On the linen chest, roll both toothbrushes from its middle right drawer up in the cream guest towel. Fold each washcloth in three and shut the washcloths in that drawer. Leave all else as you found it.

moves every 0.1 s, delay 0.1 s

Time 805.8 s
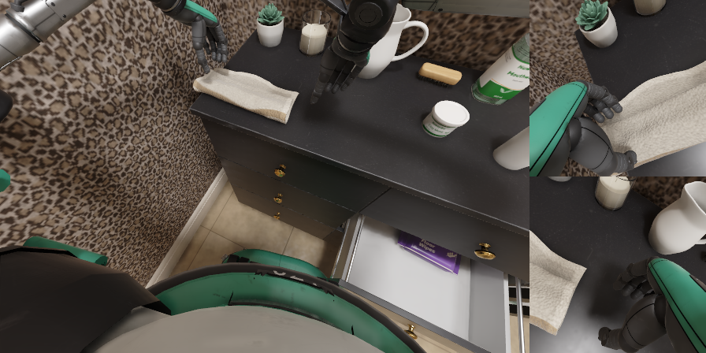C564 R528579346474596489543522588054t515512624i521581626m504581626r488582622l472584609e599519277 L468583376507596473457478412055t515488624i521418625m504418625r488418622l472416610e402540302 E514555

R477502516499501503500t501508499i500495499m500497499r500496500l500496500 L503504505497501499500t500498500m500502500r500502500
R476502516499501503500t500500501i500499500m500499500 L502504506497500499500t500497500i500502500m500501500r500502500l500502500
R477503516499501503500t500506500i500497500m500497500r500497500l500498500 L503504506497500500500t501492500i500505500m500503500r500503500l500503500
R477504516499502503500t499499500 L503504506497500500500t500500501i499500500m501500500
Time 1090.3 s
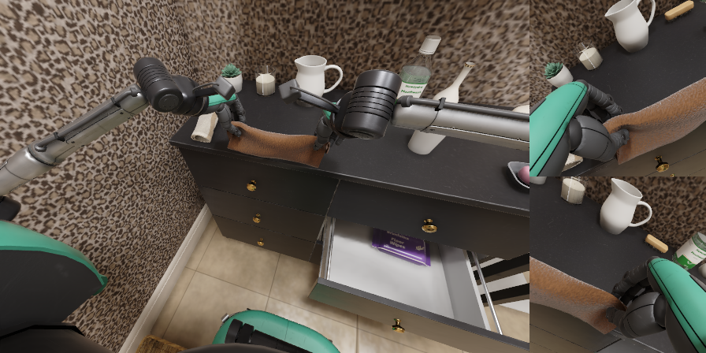C550 R528577341484597516530489595005t516538623i521558625m504559624r488555621l473557609e603534266 L482579356523597504469511405004t517460623i522441625m504440624r487445622l473443609e392556287 E518542

R500498501493501503500 L501498501493500503500
R501498501495500502500m501493498r500499500 L501499500495500502500
R501499500497500501500 L500499500497500501500t502474487m501507497
Li498516494
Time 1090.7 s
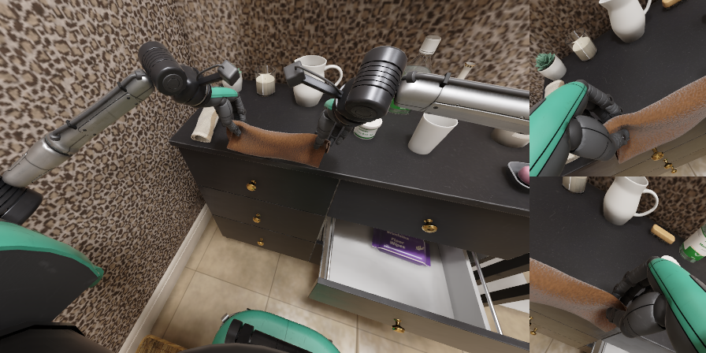C551 R528576342480598507530499595005t516538624i520558625m504559624r488555621l473557609e602533266 L483579356520598494469500405004t517460623i522441625m504441625r487445622l473444609e397558291 E518542

Ri500484494l500499500
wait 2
Rt503529486
Rr500499500 B500499500
B500492500
Rm500493497 B500482500
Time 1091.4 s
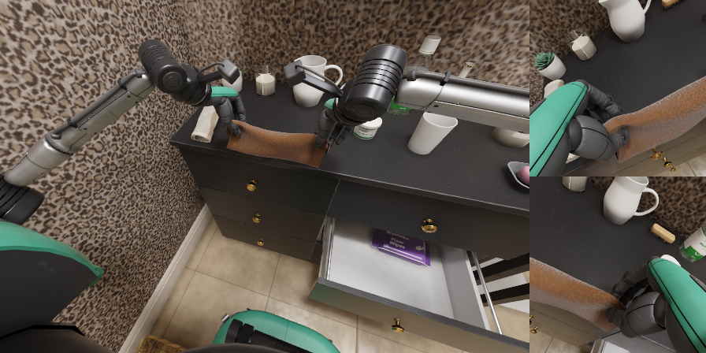C551 R528576341480598507531500595005t516538624i521558625m505558624r488554622l473556609e602533266 L483579356520598494469500405004t517460623i522441625m504441624r487445622l473444609e397558291 E518542

B499471501
B499461501
B499452501
B499445500
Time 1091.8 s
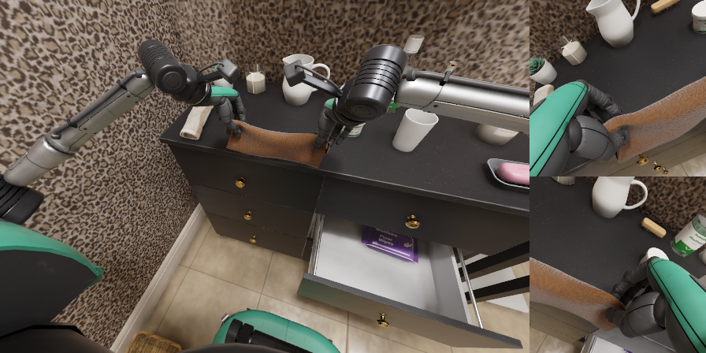C551 R528576342481598507531500595005t516538624i521558625m504558624r488554622l473556609e600533267 L483579356520598494469500405004t517460623i522441625m504441624r487445622l473444609e395558292 E518542

B499440501
B499437501
B499435501
B499435501
